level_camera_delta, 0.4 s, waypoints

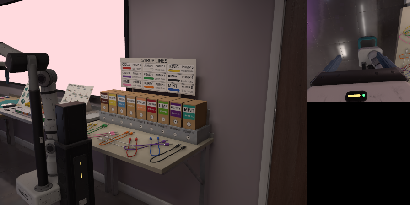R -926 181 1507, 0 100 0, 67 0 74, 110. Base. Camera 639, 0 20 98, 100 0 0

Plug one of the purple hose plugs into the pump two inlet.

R500499501 B499501411
